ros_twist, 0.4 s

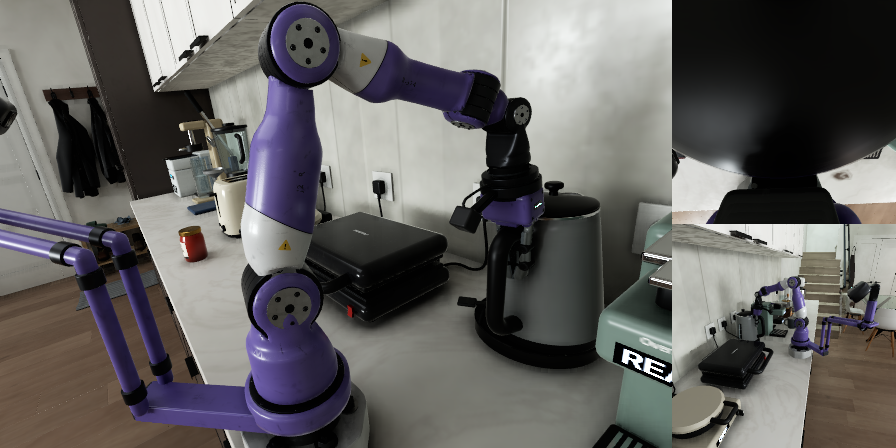R 171 -272 1053, 7 -12 -99, -67 -74 4, 5. Camera -301 -143 1290, 92 23 -31, 20 -97 -12

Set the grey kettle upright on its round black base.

twist: {linear: {x: 0.001, y: -0.002, z: -0.011}, angular: {x: -0.01, y: 0.00, z: -0.02}}
gripper: {position: 0.000}
